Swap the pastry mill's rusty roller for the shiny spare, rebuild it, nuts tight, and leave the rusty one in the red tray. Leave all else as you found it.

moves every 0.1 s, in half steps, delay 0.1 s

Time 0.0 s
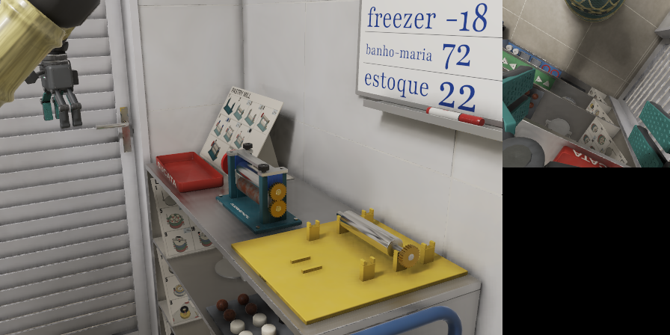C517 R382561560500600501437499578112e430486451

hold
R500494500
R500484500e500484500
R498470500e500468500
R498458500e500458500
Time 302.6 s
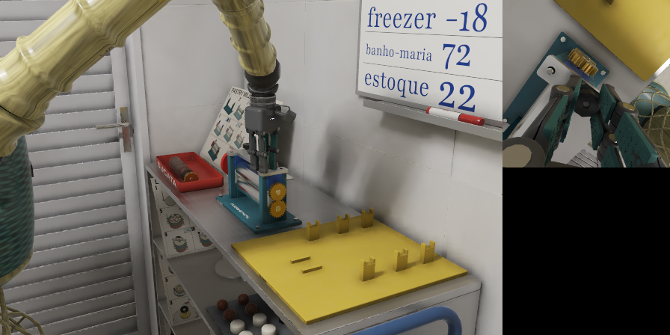C517 R510587549500600501429500430023e481470448

hold
hold
hold
R500498502498486500500
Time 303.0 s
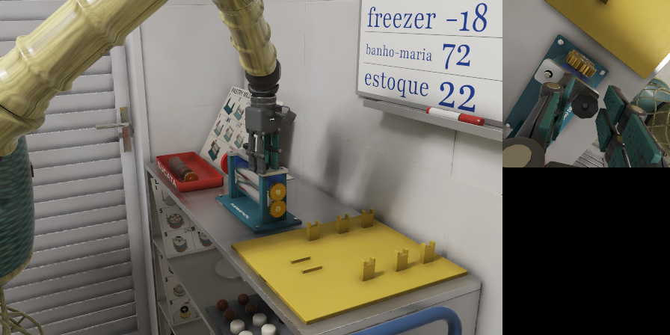C517 R510587548500600500428500430037e481470448

R500500502498444500500
R500500500500408500500
R500500500500392502500
R498500500500390502500
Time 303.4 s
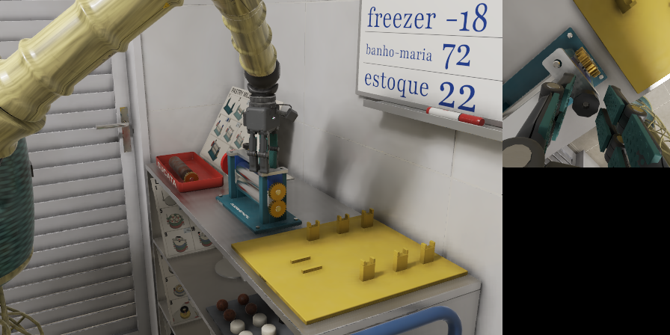C517 R510587548500600500469500405037e486477444

R498500502502390500500
R498500502502392500500
R498500500500394500500
R500500500500396500500
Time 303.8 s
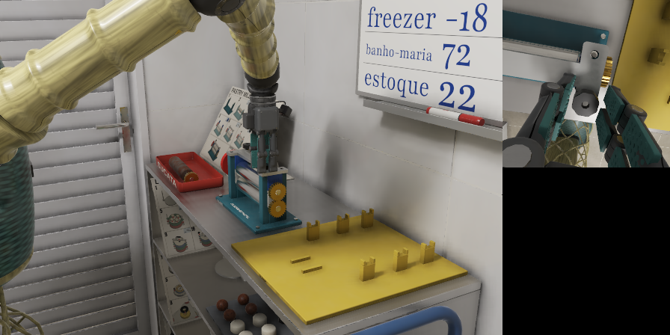C517 R510587548500600500549500413037e491486438

R498500502500394502500
R498500502500396502500
R500500502500398500500
R500500502500396500500
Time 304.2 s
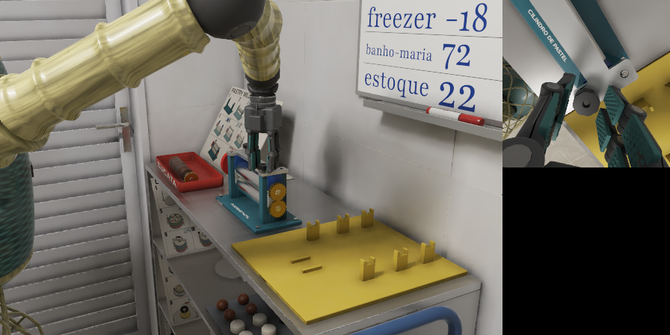C517 R510587548500600500593500464037e494492436

R500500500500396500500
R498500500500396500500
R498500502500396500500
R500500502498396500500
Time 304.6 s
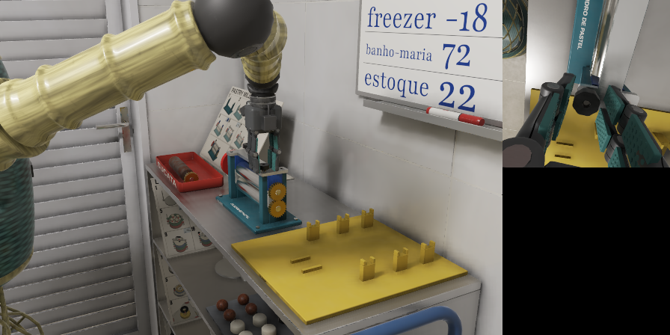C517 R510587548500600500586500550037e497500433

R498500500498396500500
R498500500500396502500
R498500500500396502500
R500500502500396500500
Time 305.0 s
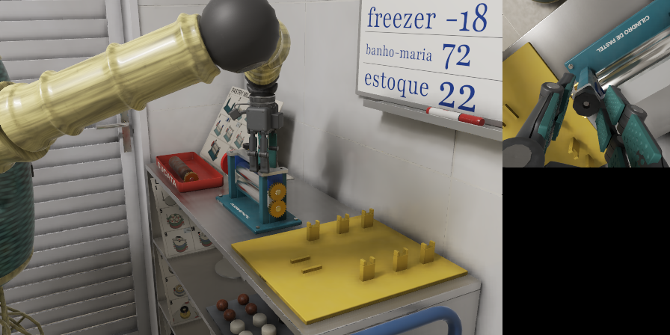C517 R510587548500600500526500597037e499505432

R500500502500396500500
R498500502500396500500
R500500500500410500500e508526498
R500500500500438500500
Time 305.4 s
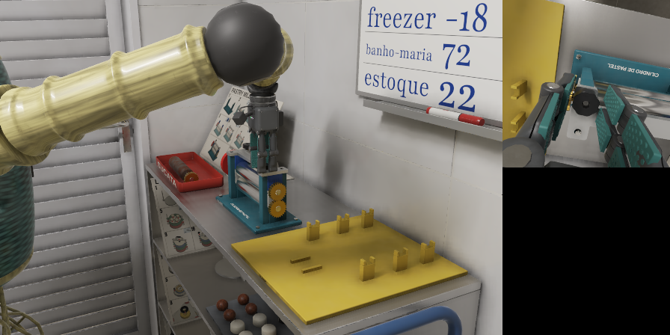C517 R510587548500600500450500587037e500510431

R500500500500468500477
R498500502500486500500
R498500502500494500500
hold
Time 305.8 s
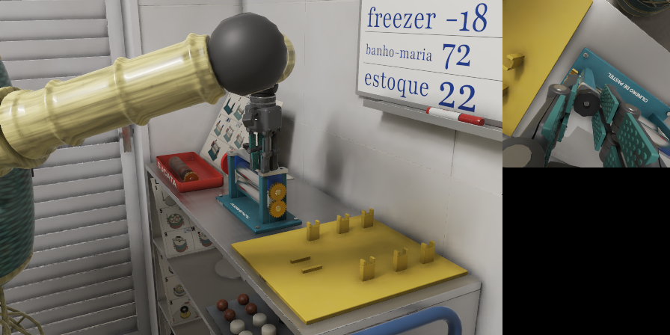C517 R510587548500600500432500573024e501511431

hold
hold
hold
R498500500500544500500
R498500500500588500500
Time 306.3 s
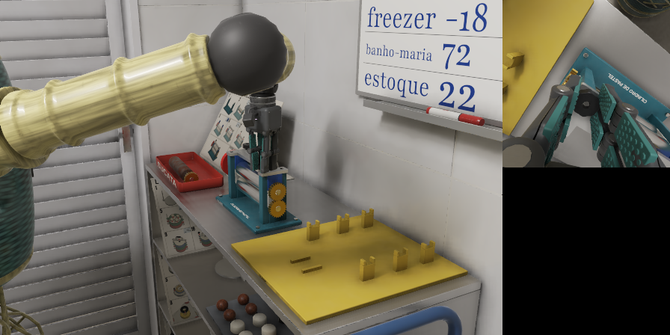C517 R510587548500600500435500576023e500510431

R498500500500602500500
R498500500500602500500
R498500500500604500500
R498500500500606500500
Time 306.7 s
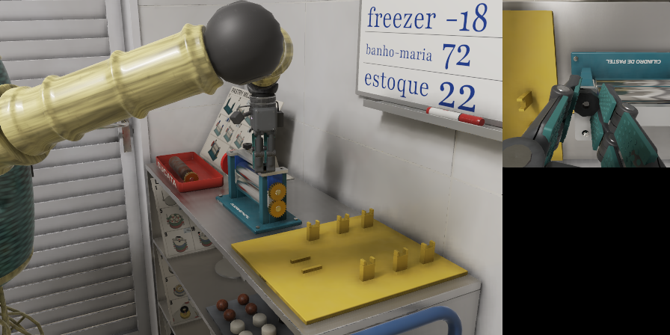C517 R510587548500600500506500600023e499505432

R498500500500606500500
R498500500500604500500
R500500500500604500500e492480508
R500500500498604500500
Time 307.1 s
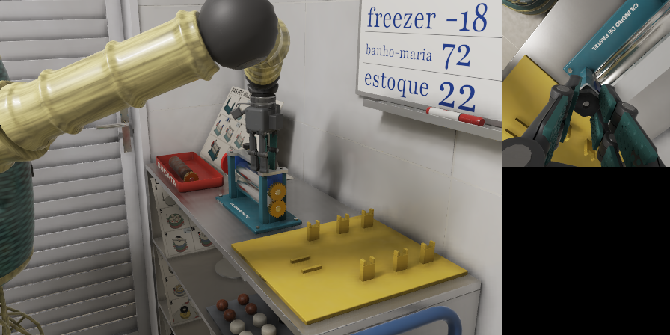C517 R510587548500600500575500566023e497500433

R500500500498604498500
R500500500498604498500
R500500500500606498500
R500500500500604498500
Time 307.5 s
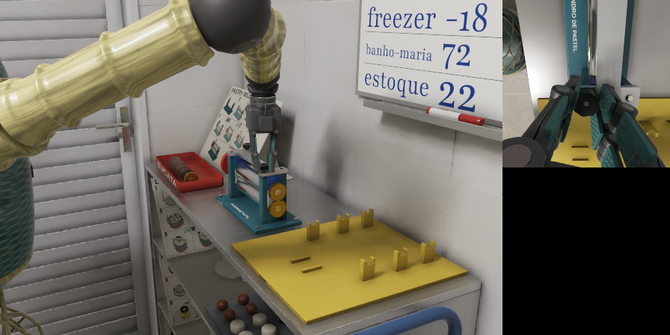C517 R510588548500600500600500493023e494494435

R500500500498604500500
R500500500498604498500e488470514
R500500500498606498500
R500500498498608498500
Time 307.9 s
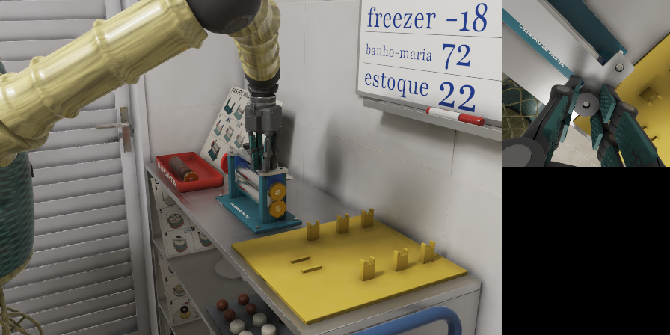C517 R510588548500600500565501424023e491487438

R500500498498608498500
R500500498498608498500
R500500498498610498500
R500500498498608498500
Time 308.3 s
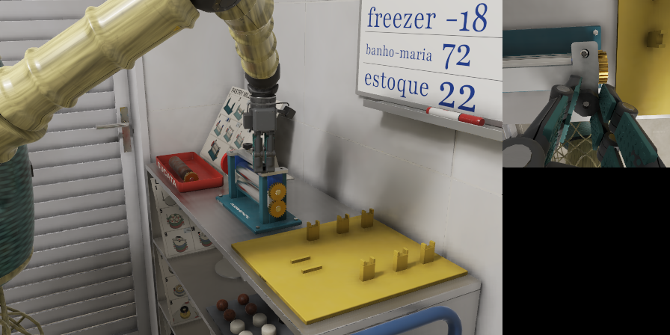C517 R510588549500600501489501401023e487478443

R502500498498600498500
R502500498498572498500
R502500498498542498500
R502500498498518500500
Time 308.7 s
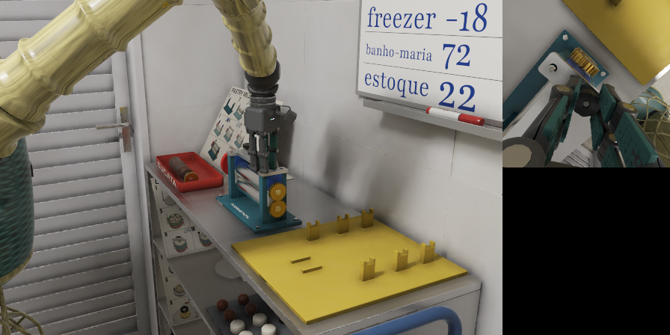C517 R510588549500600501432500427023e482472447

R502498498498504500515
R502498498498500500514
R500498498
hold
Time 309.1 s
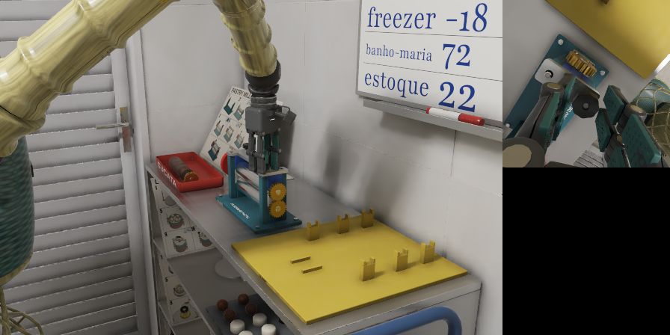C517 R510588548500600500428500430037e482471448

R498500502500484500500
R498500502500444500500
R500500500500408500500
R500500500500394500500
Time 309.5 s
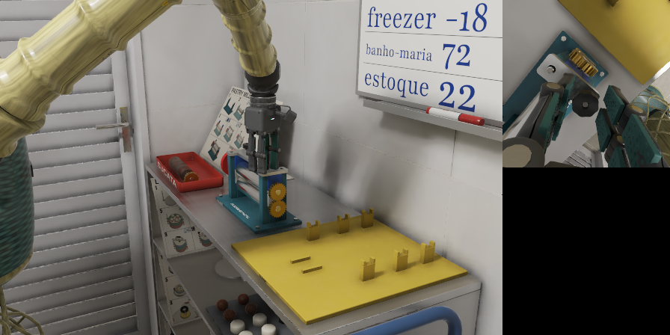C517 R510587548500600500451500413037e485476444

R500500502500390500500
R498500502500390500500
R498500502500390500500
R498500500500394502500
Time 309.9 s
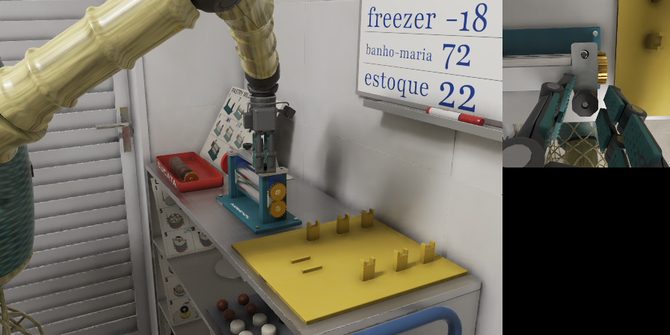C517 R510587548500600500531500405037e490485439

R500500500500396502500
R500502502500398500500
R498502500500396500500
R498498502500396500500
